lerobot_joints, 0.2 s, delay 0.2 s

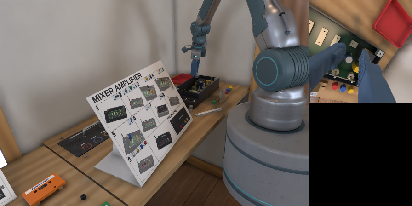R joints 35 30 109 -6 25 133, 504 -346 921, 20 -20 -96, 27 -93 25, 32. Torso joints 160. Base. Camera -46 691 1282, 58 -69 -43, -78 -62 -7
{"j1.pos": 35.2, "j2.pos": 30.1, "j3.pos": 108.8, "j4.pos": -5.7, "j5.pos": 24.8, "j6.pos": 132.6, "grip.pos": 36, "t1.pos": 159.8, "forward.pos": 0.0, "left.pos": 0.0, "turn_left.pos": 0.0}

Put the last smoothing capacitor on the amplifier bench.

{"j1.pos": 35.3, "j2.pos": 32.1, "j3.pos": 109.6, "j4.pos": -21.7, "j5.pos": 26.9, "j6.pos": 146.7, "grip.pos": 36, "t1.pos": 159.7, "forward.pos": 0.0, "left.pos": 0.0, "turn_left.pos": 0.0}
